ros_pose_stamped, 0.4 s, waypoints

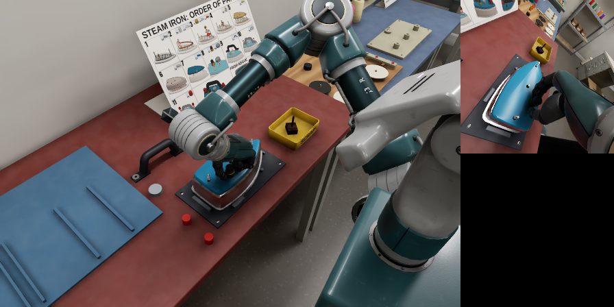R 406 -131 94, 0 0 -100, -18 -98 0, 30, tips 15 25 124, 23 69 125, 6 69 125, -10 41 66, -21 39 59. Base. Camera 113 308 707, 38 -57 -72, -83 -56 0
pose: {position: {x: 0.4059, y: -0.1314, z: 0.0936}, orientation: {x: -0.996, y: 0.092, z: 0.002, w: 0.000}}
gripper: {position: 0.0298}
thumb: {thumb_x: 0.0150, thumb_y: 0.0246, thumb_z: 0.1241}
index: {index_x: 0.0234, index_y: 0.0693, index_z: 0.1253}
middle: {middle_x: 0.0063, middle_y: 0.0695, middle_z: 0.1254}
ring: {ring_x: -0.0099, ring_y: 0.0405, ring_z: 0.0655}
little: {little_x: -0.0208, little_y: 0.0390, little_z: 0.0592}
base: {forward: 0.0000, left: 0.0000, turn_left: 0.000}

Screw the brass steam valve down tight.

pose: {position: {x: 0.4072, y: -0.1316, z: 0.0933}, orientation: {x: -0.991, y: -0.136, z: 0.001, w: 0.004}}
thumb: {thumb_x: 0.0150, thumb_y: 0.0241, thumb_z: 0.1241}
index: {index_x: 0.0234, index_y: 0.0692, index_z: 0.1253}
middle: {middle_x: 0.0062, middle_y: 0.0699, middle_z: 0.1253}
ring: {ring_x: -0.0099, ring_y: 0.0406, ring_z: 0.0650}
little: {little_x: -0.0211, little_y: 0.0394, little_z: 0.0591}
